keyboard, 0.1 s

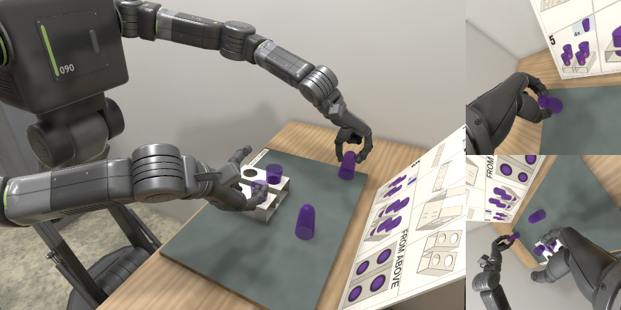R 32 337 498, 52 0 86, 29 94 -18, 71, tips 15 4 124, 24 90 126, 6 90 125, -10 40 66, -21 39 60. L 301 435 698, 0 100 0, -100 0 2, 29, tips 15 -23 125, 24 -67 126, 6 -68 126, -10 -40 66, -21 -39 60. Base. Camera 1359, -1 52 86, 100 3 0

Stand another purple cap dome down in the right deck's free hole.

L> r6 x17 thumb 0 -3 -1 index 0 1 0 middle 0 1 -1
